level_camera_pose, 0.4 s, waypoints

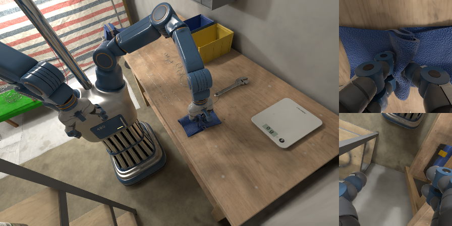R -363 456 322, 0 100 0, 70 0 71, 79, tips 0 -51 116, 15 51 117, -15 50 118. L 52 605 416, 3 100 1, -92 3 -39, 2, tips 0 17 117, 14 -8 120, -14 -7 119. Camera 642, -12 80 59, 99 14 0
R409614330500600500570500571079t500500500i500500500m500500500 L513651354503600501408503461002t500500500i500500500m500500500

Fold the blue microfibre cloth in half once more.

R409614331500600500571500571080 L513642354502600501408502462000t500483490i500512494m500512494
